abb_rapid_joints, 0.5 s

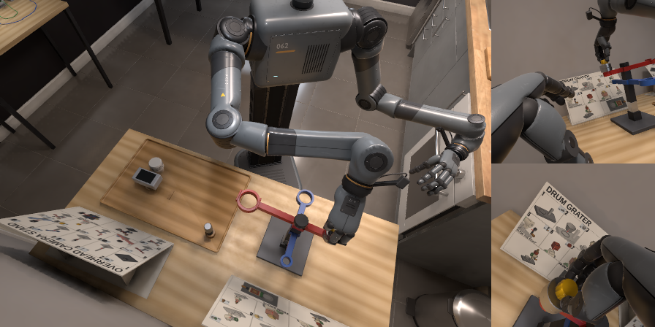R joints 73 28 -63 89 40 -105 97, 646 -22 318, 0 -2 -100, 84 -55 1, 20, tips 15 28 123, 25 66 124, 6 62 124, -14 42 57. L joints 7 19 39 95 93 -96 -43, 494 353 208, 15 -73 -67, -68 41 -60, 96, tips 17 13 122, 29 -106 123, 6 -107 125, -18 -107 121. Torso joints 745. Base. Camera 795 -291 976, -50 9 -86, 16 99 1
T_ROB_R: MoveAbsJ [73.2,28.3,-62.8,89.1,40.2,-104.9,97.4], vmax, fine, tool0;
T_ROB_R: g_MoveTo 19.6;
T_ROB_R: Set_thumb [15.4,27.7,123.1];
T_ROB_R: Set_index [25.2,66.0,124.4];
T_ROB_R: Set_middle [5.6,61.6,123.6];
T_ROB_R: Set_ring [-13.5,42.4,56.7];
T_ROB_L: MoveAbsJ [6.6,19.0,38.8,95.1,93.5,-96.2,-42.6], vmax, fine, tool0;
T_ROB_L: g_MoveTo 96.0;
T_ROB_L: Set_thumb [16.9,12.7,121.9];
T_ROB_L: Set_index [29.1,-106.0,123.5];
T_ROB_L: Set_middle [5.6,-106.9,124.6];
T_ROB_L: Set_ring [-18.0,-107.0,121.0];
Set_torso [744.6];
Set_base [0.0,0.0,0.0];

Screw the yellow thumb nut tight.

T_ROB_R: MoveAbsJ [72.4,30.9,-62.5,92.2,40.2,-100.7,91.4], vmax, fine, tool0;
T_ROB_R: g_MoveTo 22.9;
T_ROB_R: Set_thumb [15.1,25.7,123.1];
T_ROB_R: Set_index [25.3,67.9,124.5];
T_ROB_R: Set_middle [5.6,63.7,123.8];
T_ROB_R: Set_ring [-13.3,41.6,57.3];
T_ROB_L: MoveAbsJ [6.5,18.9,38.8,95.2,93.5,-96.2,-42.6], vmax, fine, tool0;
